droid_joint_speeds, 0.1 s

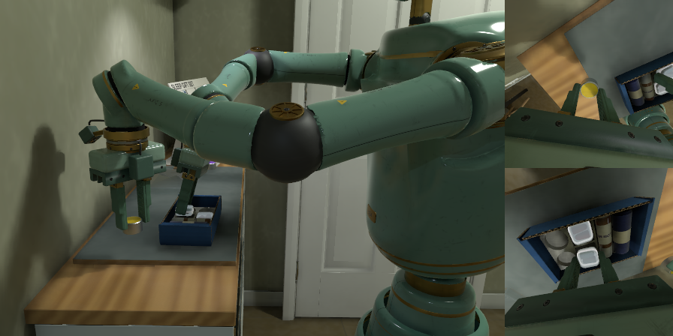R joints 105 9 -107 85 -118 73 -117, 555 30 50, 25 15 -96, 3 99 17, 34. L joints 87 25 -67 69 116 -126 43, 614 185 88, -1 -1 -100, -67 -75 1, 32. Torso joints 256. Base. Camera 424 818 349, -1 -96 -26, -100 1 1

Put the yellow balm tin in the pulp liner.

[-0.03, 0.01, -0.01, 0.03, -0.03, -0.02, 0.04, 0.71, 0.00, 0.00, 0.00, 0.00, 0.00, 0.00, 0.00, 0.73, 0.000, 0.000, 0.000, 0.00]
